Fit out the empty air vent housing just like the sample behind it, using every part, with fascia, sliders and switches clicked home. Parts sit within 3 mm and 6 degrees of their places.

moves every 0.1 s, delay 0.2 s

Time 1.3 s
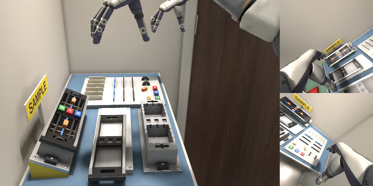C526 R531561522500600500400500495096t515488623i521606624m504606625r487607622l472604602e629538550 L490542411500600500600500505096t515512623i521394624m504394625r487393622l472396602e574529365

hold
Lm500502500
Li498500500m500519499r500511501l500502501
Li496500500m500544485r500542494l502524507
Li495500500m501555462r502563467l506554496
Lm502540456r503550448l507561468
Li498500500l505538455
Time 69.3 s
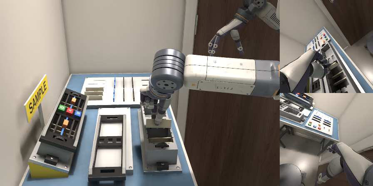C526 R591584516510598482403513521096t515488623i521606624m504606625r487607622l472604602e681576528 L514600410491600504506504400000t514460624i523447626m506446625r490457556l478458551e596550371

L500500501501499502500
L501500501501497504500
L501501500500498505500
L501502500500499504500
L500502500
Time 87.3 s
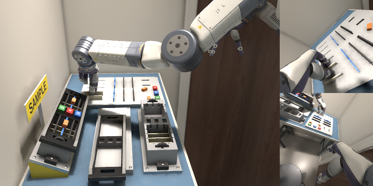C526 R591584516510598482403513521096t515488623i521606624m504606625r487607622l472604602e681576528 L456614484492600499506500400010t515466625i523440626m507441625r490460566l479461559e530555425

Lt500495500i500505500m500505500
Lt500498499i500502499m500501500
Lt501493497i499504498m499502498r500500499l500500499
Lt501488495i498506497m499504497r500500497l500500497
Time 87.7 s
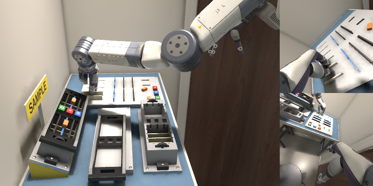C526 R591584516510598482403513521096t515488623i521606624m504606625r487607622l472604602e681576528 L456614484491600500506500400001t515462625i524446626m507446626r490460566l479461559e530555425

Lt502485495i499505497
Li499504497r500500497l501499497
Lr500500497l501499498
Lt501488495i499506496r500500497l501499498
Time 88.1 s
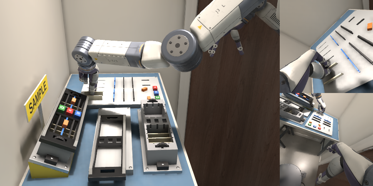C526 R591584516510598482403513521096t515488623i521606624m504606625r487607622l472604602e681576528 L456614485492600500506500400000t515461624i523448626m506447624r490460563l479461557e530555425

Lt501489496m500505498r500500497l500500498
hold
Lr500499497l500500498
L501495500
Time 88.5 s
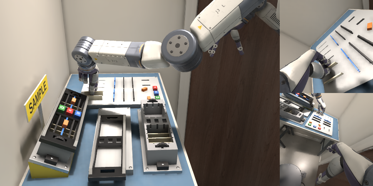C526 R591584516510598482403513521096t515488623i521606624m504606625r487607622l472604602e681576528 L456614484491600500506500400000t515460624i524446625m506446625r490460560l479460554e530555425

L500487500
L501479499r499499499l500499499
L502474499
L506474496
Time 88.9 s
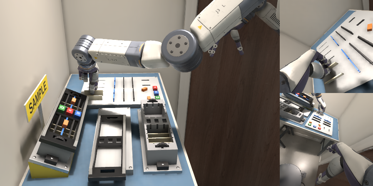C526 R591584516510598482403513521096t515488623i521606624m504606625r487607622l472604602e681576528 L456612484491600500506500400000t515460624i524447625m507446625r490459557l479460552e530555424

L509477492r500499499l500499499
L513483489
L516489487e512505481
L513494489501500500500
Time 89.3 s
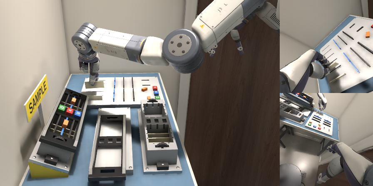C526 R591584516510598481403513521096t515488623i521606624m504606625r487607622l472604602e681576528 L458602483491600499506500400000t515460624i524447625m507446625r490458557l478458551e531554418

L507498494
hold
hold
hold
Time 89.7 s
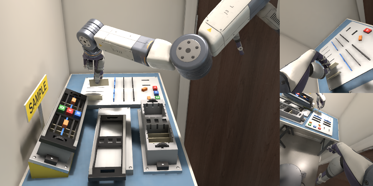C526 R591584516509598482403513521096t515488623i521606624m504606625r487607622l472604602e681576528 L463599479491600500506501400000t515460624i524447625m507446625r490458556l478458551e534555412

hold
L508499494
L515498488
L524498480
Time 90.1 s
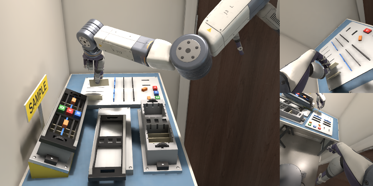C526 R591584516510598482403513521096t515488623i521606624m504606625r487607622l472604602e681576528 L463599479491600500506501400000t515460624i524447625m507446625r490458556l478458551e534555412

L529497476501500500500
L536497471
L540496468501500500500
L542496466501499500500
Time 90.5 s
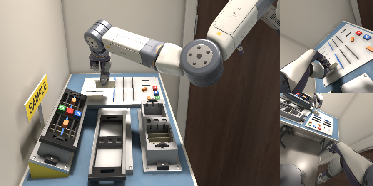C526 R591584516510598481403513521096t515488623i521606624m504606625r487607622l472604602e681576528 L471598472491600501506501400000t515460624i524447625m507446625r490458556l478458551e541557403

L542496465
L542496465501500499500
L542496466501500499500
L541496467e549499479
